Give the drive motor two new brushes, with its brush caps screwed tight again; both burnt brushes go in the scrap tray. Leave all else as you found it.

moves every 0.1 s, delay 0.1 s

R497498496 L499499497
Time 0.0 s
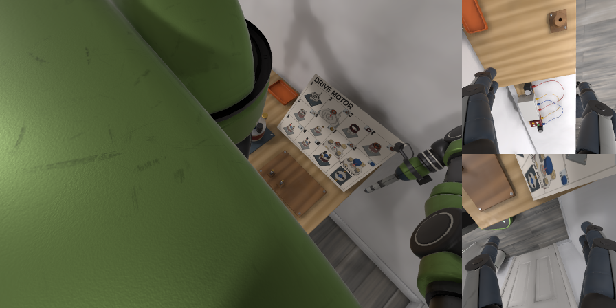C564 R630676308500600500593500537126t500425646i512574647m488574647e591594253 L482650455499600500407499463126t500575645i512426647m488426647e495601375 E568564

B500500505
B500500519
R497498497 B500500537
L497499499 B500500552
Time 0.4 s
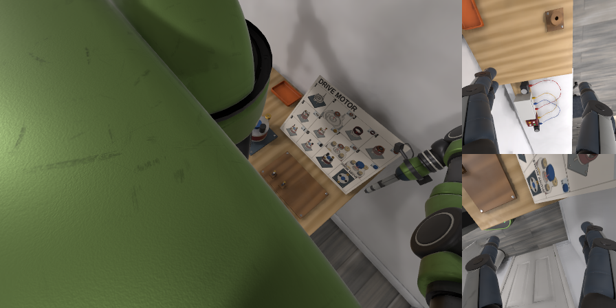C564 R630676309500600500593500537126t500425646i512574647m488574647e591594252 L482650455498600499407498463126t500575645i512426647m488426647e496601375 E568564

Re500499501 B500500561
Re500501500 B500500562
B500500557
B500500545
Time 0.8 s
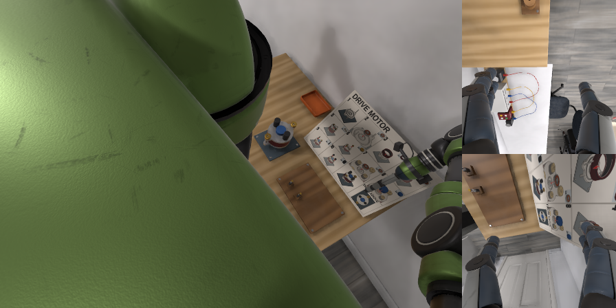C564 R630675309500600500593500537126t500425646i512574647m488574647e592593251 L482650455499600499407499463126t500575645i512426647m488426647e498601374 E568564

B500500529
hold
B500504502
B500509499
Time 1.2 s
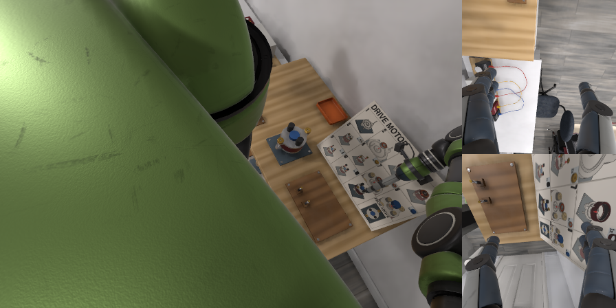C564 R631675308500600500593500537126t500425646i512574647m488574647e592594253 L483650455499600499407499463126t500575645i512426647m488426647e495601375 E568564

B500515500
B500520500
B500526500
L498500500 B500532499
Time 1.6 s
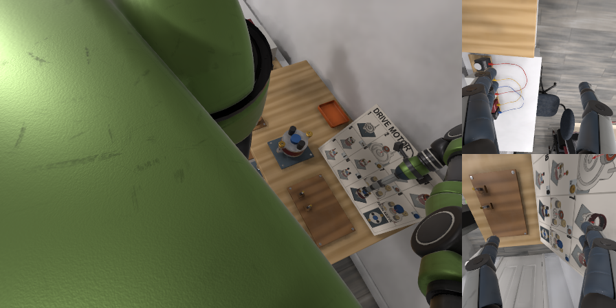C564 R630675309500600500593500537126t500425646i512574647m488574647e591594255 L482650456499600500407499463126t500575645i512426647m488426647e494600376 E568564

B500536499
B500540499
B500543500
B500547500
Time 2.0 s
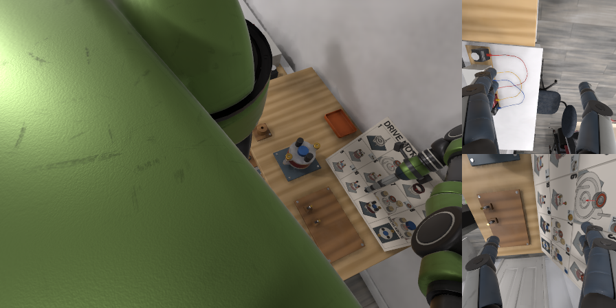C564 R630675309500600500593500537126t500425646i512574647m488574647e592594252 L482650455499600499407499463126t500575645i512426647m488426647e495601373 E568564

B500550500
B500552499
B500554500
B500555500
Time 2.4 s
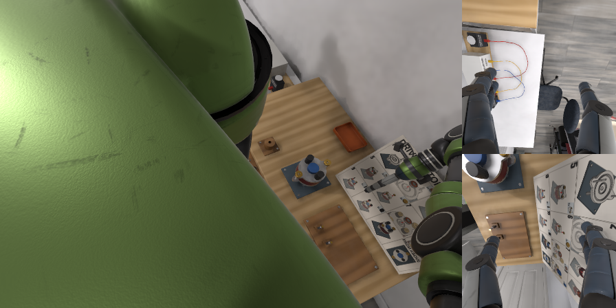C564 R630675309500600500593500537126t500425646i512574647m488574647e592594251 L482650455499600499407499463126t500575645i512426647m488426647e495601373 E568564

B500555500
B500555499
B500555499
B500553499
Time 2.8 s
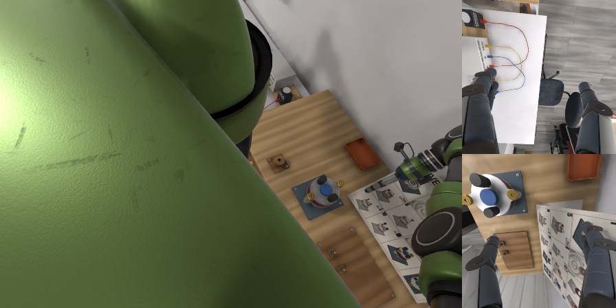C564 R630675309500600500593500537126t500425646i512574647m488574647e591594253 L482650455499600500407499463126t500575645i512426647m488426647e495601375 E568564

B500551500
B500549500
B500546500
B500542500
